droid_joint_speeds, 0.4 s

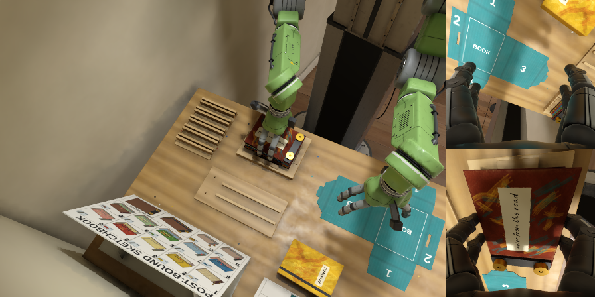R joints -34 -28 36 90 140 113 -14, 344 -34 50, 10 1 -100, -98 -19 -10, 108, tips 18 -65 146, 18 59 146, -18 59 146, -18 -65 147. L joints 18 -29 61 81 119 148 -131, 396 303 169, 0 0 -100, 61 -79 0, 126, tips 18 74 147, 18 -74 147, -18 -74 147, -18 74 147. Torso joints 847. Base. Camera 779 252 1014, -28 -36 -89, -66 75 -9

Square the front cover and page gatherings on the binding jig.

[-0.01, 0.01, 0.00, -0.01, 0.00, 0.00, 0.01, 0.27, 0.000, 0.000, 0.000, 0.000, 0.000, 0.000, 0.000, 0.000, 0.000, 0.000, 0.000, 0.000, 0.00, 0.00, 0.00, 0.00, 0.00, 0.00, 0.00, 0.00, 0.000, 0.000, 0.000, 0.000, 0.000, 0.000, 0.000, 0.000, 0.000, 0.000, 0.000, 0.000, 0.000, 0.000, 0.000, 0.000]
